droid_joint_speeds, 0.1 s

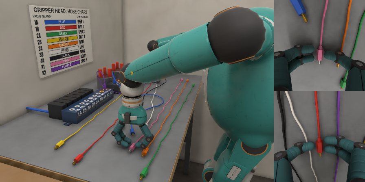R joints 65 63 -65 93 81 -80 37, 478 -296 0, 0 0 -100, 100 9 0, 20, tips 0 -19 129, 12 18 131, -12 18 131. L joints 32 96 -47 118 86 -66 32, 320 428 6, 1 -1 -100, -100 3 -1, 19, tips 0 18 129, 12 -18 131, -12 -18 131. Torso joints 487. Base. Camera 97 968 391, 34 -88 -32, -93 -36 -1

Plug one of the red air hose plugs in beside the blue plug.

[0.00, -0.01, 0.00, -0.01, 0.00, 0.00, 0.00, 0.84, 0.000, 0.000, 0.000, 0.000, 0.000, 0.000, 0.000, 0.000, 0.000, 0.05, -0.08, 0.00, -0.08, -0.01, -0.06, -0.02, 0.82, 0.000, 0.000, 0.000, 0.000, 0.000, 0.000, 0.000, 0.000, 0.000, 0.000, 0.000, 0.000, 0.00]
